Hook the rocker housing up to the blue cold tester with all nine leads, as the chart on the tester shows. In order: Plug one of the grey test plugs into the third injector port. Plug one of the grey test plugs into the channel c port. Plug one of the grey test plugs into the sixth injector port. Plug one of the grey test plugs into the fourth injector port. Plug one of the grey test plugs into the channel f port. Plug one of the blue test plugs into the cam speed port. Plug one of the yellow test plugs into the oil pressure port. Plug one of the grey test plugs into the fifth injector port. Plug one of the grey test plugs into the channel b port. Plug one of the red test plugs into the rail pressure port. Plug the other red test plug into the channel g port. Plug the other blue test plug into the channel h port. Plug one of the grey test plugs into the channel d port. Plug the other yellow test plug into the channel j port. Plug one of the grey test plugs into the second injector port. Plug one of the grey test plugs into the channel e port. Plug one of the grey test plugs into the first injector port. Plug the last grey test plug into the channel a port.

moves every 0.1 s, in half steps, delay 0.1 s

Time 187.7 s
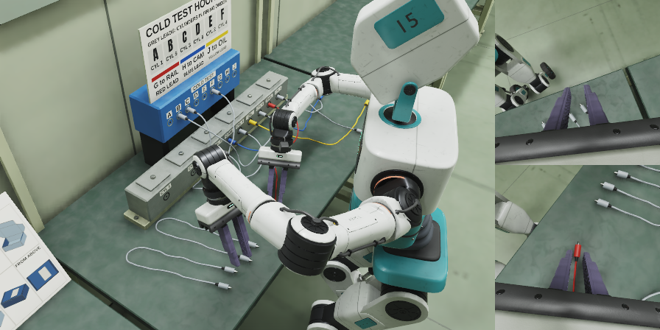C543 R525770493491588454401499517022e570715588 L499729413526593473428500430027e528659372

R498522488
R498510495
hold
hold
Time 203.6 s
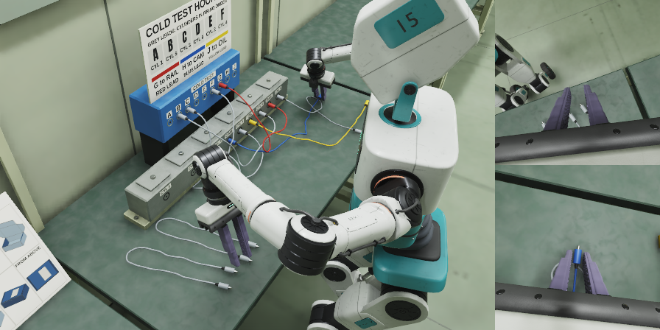C543 R582775652525589538585499448023e635691608 L499729413526593473428500430027e528659371

hold
hold
hold
R500500500500500500478
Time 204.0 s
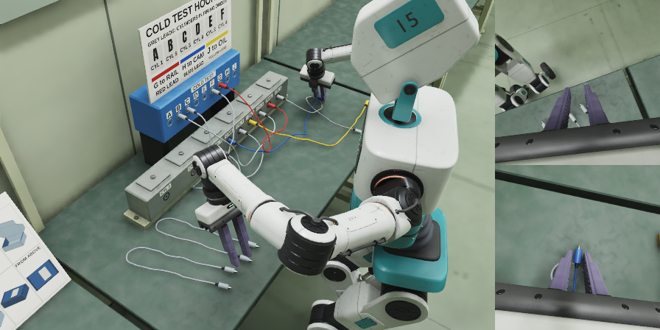C543 R582775652525589538585499448023e634691608 L499729413526593473428500430027e528659371

hold
hold
hold
hold
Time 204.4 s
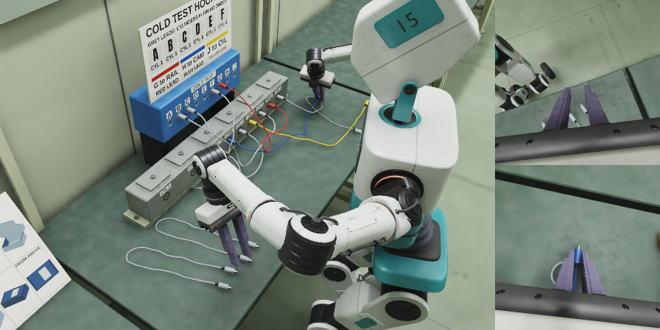C543 R582775652525589538585499448014e634691608 L499729413526593473428500430027e528659371

hold
R500478496503498499500
R498454488503494497500
R492436477503490499500
R487426467503486499500
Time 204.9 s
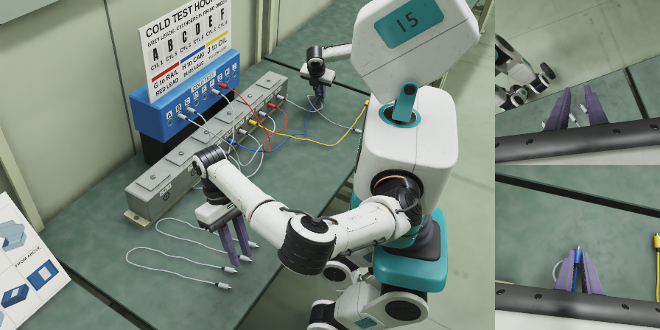C543 R582770651524588540586499450014e636690608 L499729413526593473428500430027e528659372

R482430454503480499500
R476436447501474498500
R473438444499472497500
R471438443498472499500
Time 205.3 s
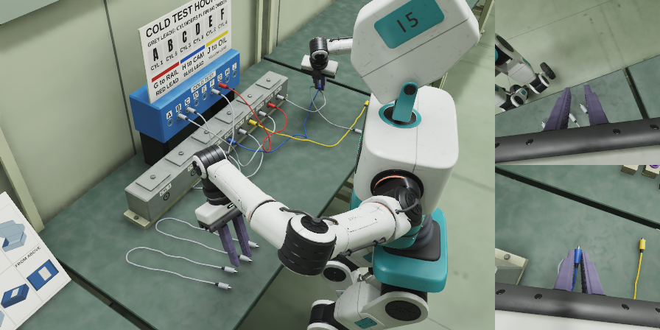C543 R578755641518587545593500464014e640687607 L499729413526593473428500430027e528659372

R471442443500472500500
R471444443500472500500
R470444440498472499500
R468446440498470499500
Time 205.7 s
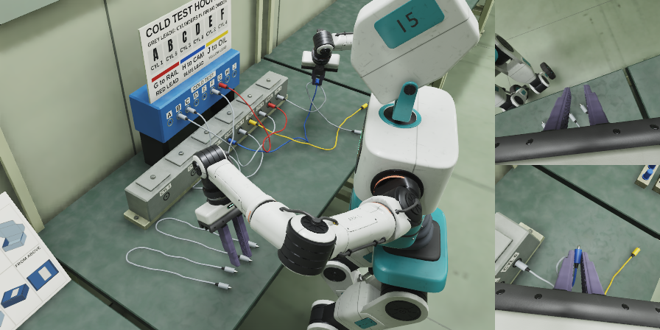C543 R571741629508587548599500485014e641686606 L499729413526593473428500430027e528659372

R460452443501468498500
R451460446501468498500
R445468450500468500500
R444476452498466499500e456498508 Le501500498
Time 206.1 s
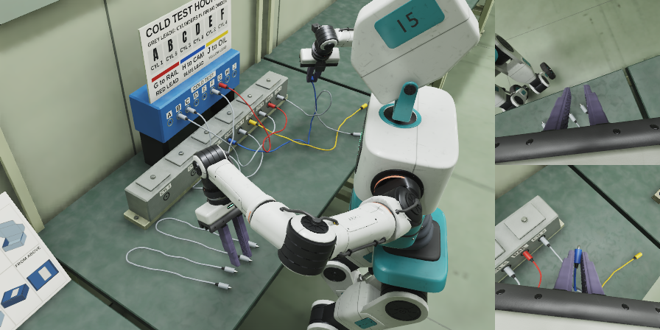C543 R562731616497587549600499509014e634688608 L499729413526593473428500430027e528659372

R443478453500466500500
R441476454499466502500
R441480453497466501500
R441478453500466500500
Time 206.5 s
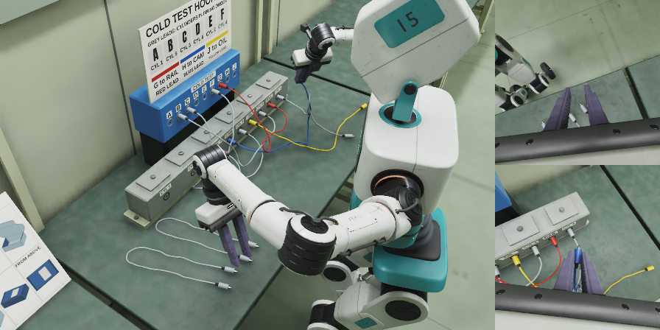C543 R550725606484587546594499535014e623687610 L499729413526593473428500430027e527659371

R441476453500466500500
R441476453500464500500
R441476453499464502500
R445476454499468502500
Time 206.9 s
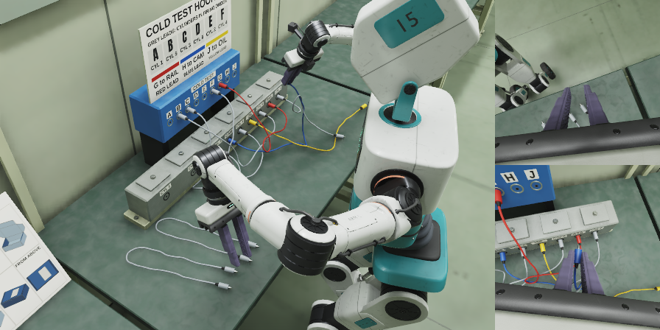C543 R536720595473588540581498558014e611687610 L499729413526593473428500430027e527659371

R459480464500476500500
R473486476500484500500
R487494488499492502500
R495498496
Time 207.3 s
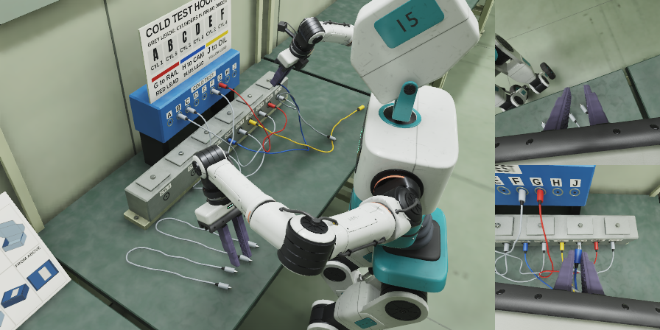C543 R527716587466588534569498573014e603686609 L499729413526593473428500430027e527659371

hold
hold
R485504505500496500500
R468508509500494500500
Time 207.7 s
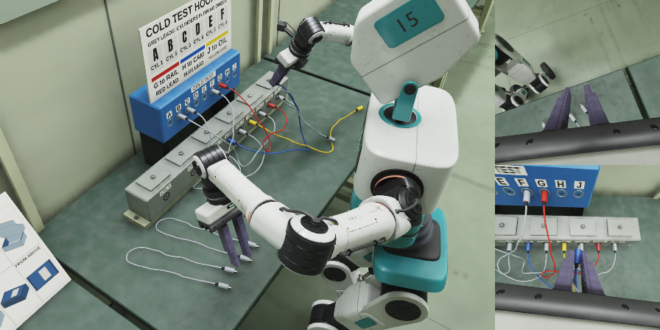C543 R526716587465587534568499573014e603686609 L499729413526593473428500430027e527659371

R452510513501494498500
R440512515500492500500e473500493
R438514516500490500500e474502494
R439514516499490502500e473504491
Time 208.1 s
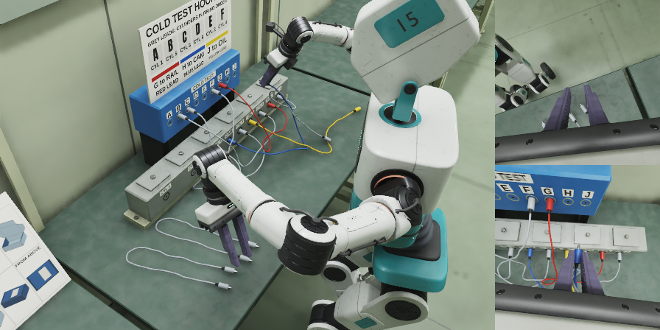C543 R516718589464588531564499577014e598687607 L499729413526593473428500430027e527659371

R439514516499490502500e472504489
R439512516500492500500
R441512519500494500500
R445512523501496503500
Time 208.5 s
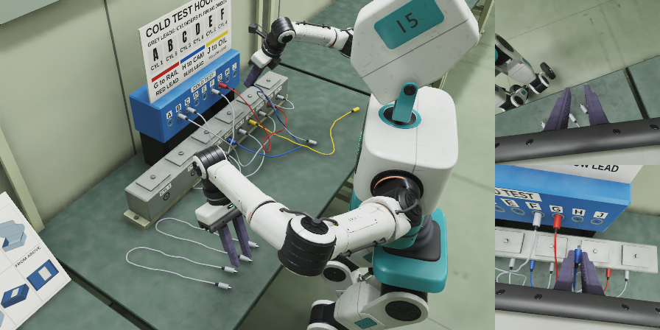C543 R501721593463589528558499582014e589688605 L499729413526593473428500430027e528660371

R459512522501498503500
R474506517
R488502508
hold
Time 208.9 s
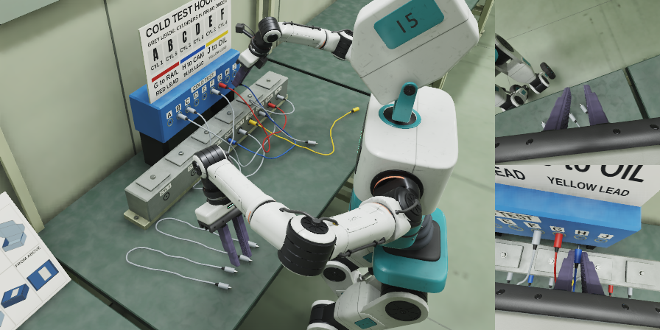C543 R493723598462588527557499582014e586689603 L499729413526593473428500430027e528660371

hold
R500500500
hold
R494500504
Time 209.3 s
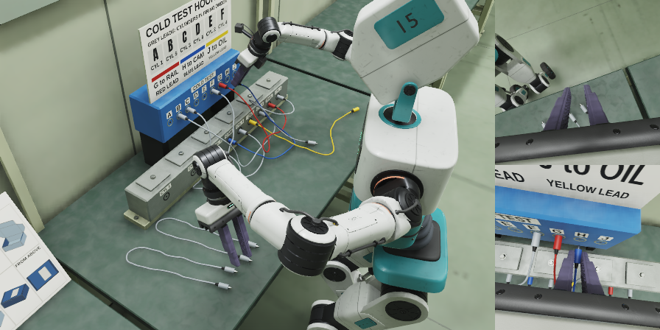C543 R493723598461588528557499582014e586689603 L499729413526593473428500430027e528660371

R488500508
R488500508
R491498505
R493498506
